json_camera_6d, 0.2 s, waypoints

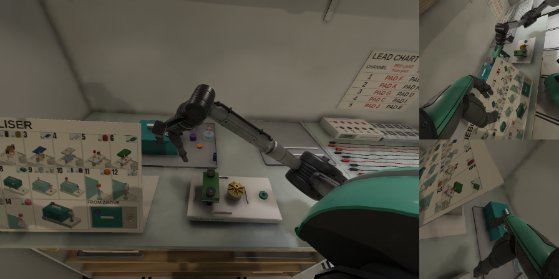R -120 33 500, -5 77 63, -79 -42 45, 96, tips 15 -12 123, 24 105 124, 6 106 125, -10 40 66, -22 39 59. L -397 -41 215, -6 78 62, -66 44 -61, 38, tips 15 -20 124, 24 -73 125, 6 -73 125, -10 -40 66, -22 -39 59. Base. Head -31 33. Camera 1308, 6 -77 -63
{"right": {"position": [-0.120, 0.033, 0.500], "rotation": [-0.614, 0.477, -0.629, -0.788, -0.422, 0.448], "gripper": 0.096, "thumb": [0.015, -0.012, 0.123], "index": [0.024, 0.105, 0.124], "middle": [0.006, 0.106, 0.125], "ring": [-0.010, 0.040, 0.066], "little": [-0.022, 0.039, 0.059]}, "left": {"position": [-0.397, -0.041, 0.215], "rotation": [0.749, 0.445, -0.490, -0.659, 0.435, -0.613], "gripper": 0.038, "thumb": [0.015, -0.020, 0.124], "index": [0.024, -0.073, 0.125], "middle": [0.006, -0.073, 0.125], "ring": [-0.010, -0.040, 0.066], "little": [-0.022, -0.039, 0.059]}, "base": [0.000, 0.000, 0.000], "head": [-0.533, 0.579]}

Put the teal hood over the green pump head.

{"right": {"position": [-0.120, 0.033, 0.500], "rotation": [-0.614, 0.477, -0.629, -0.788, -0.423, 0.448], "gripper": 0.096, "thumb": [0.015, -0.012, 0.123], "index": [0.024, 0.106, 0.124], "middle": [0.006, 0.106, 0.126], "ring": [-0.010, 0.040, 0.066], "little": [-0.021, 0.039, 0.059]}, "left": {"position": [-0.396, -0.041, 0.215], "rotation": [0.749, 0.446, -0.490, -0.659, 0.435, -0.613], "gripper": 0.038, "thumb": [0.016, -0.020, 0.124], "index": [0.024, -0.073, 0.125], "middle": [0.006, -0.073, 0.125], "ring": [-0.010, -0.040, 0.066], "little": [-0.021, -0.039, 0.059]}, "base": [0.000, 0.000, 0.000], "head": [-0.533, 0.579]}
